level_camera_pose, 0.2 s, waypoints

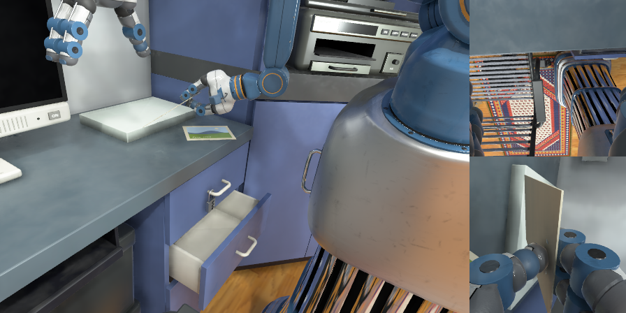R -91 203 714, -91 36 22, -35 -93 9, 0, tips 0 -11 115, 15 9 120, -15 9 120. L -193 64 460, 0 100 0, 50 0 86, 115, tips 0 72 116, 15 -71 117, -15 -71 117. Camera 1125, 5 45 89, 99 -10 0
R477551429409536522465407509000t500500500i500500500m500500500 L452516365500600500550500586115t500500500i500500500m500500500

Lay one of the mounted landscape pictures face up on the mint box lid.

R474551441412536531466407512000t500505496i500496498m500496498
